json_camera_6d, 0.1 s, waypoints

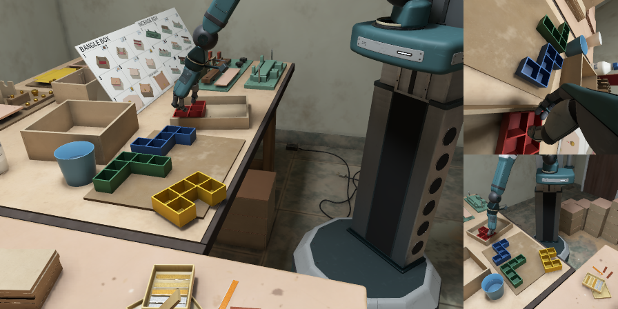R -145 -168 1255, 1 48 88, -70 63 -33, 24, tips 15 26 125, 21 66 126, 4 65 125. Base. Camera 555, -3 -87 -49
{"arm": {"position": [-0.145, -0.168, 1.255], "rotation": [0.711, 0.612, -0.347, -0.703, 0.627, -0.334], "gripper": 0.024, "thumb": [0.015, 0.026, 0.125], "index": [0.021, 0.066, 0.126], "middle": [0.004, 0.065, 0.125]}, "base": [0.000, 0.000, 0.000]}

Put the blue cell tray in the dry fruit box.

{"arm": {"position": [-0.153, -0.150, 1.224], "rotation": [0.926, 0.378, -0.017, -0.351, 0.842, -0.411], "gripper": 0.015, "thumb": [0.016, 0.034, 0.123], "index": [0.021, 0.060, 0.124], "middle": [0.004, 0.062, 0.124]}, "base": [0.000, 0.000, 0.001]}
